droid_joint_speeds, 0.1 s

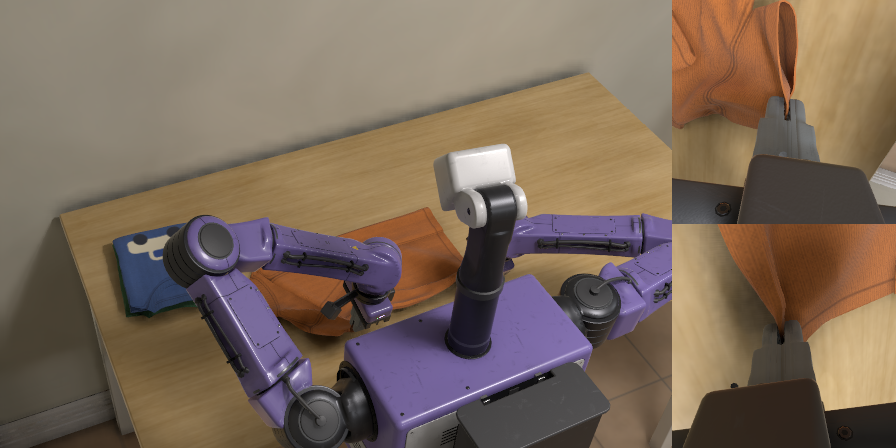R joints 96 89 71 144 -100 -81 -6, 408 -280 41, 44 0 -90, 90 0 44, 3. L joints 127 19 65 130 -61 -75 35, 342 16 91, 23 0 -97, -97 0 -23, 3. Torso joints 669. Base. Camera -642 590 1466, 63 -33 -70, -44 -90 3

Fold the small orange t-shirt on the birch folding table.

[0.05, -0.07, 0.05, -0.08, 0.23, -0.09, -0.04, 1.00, -0.01, 0.07, 0.01, -0.05, 0.08, -0.02, -0.12, 0.99, 0.000, 0.000, 0.000, 0.00]
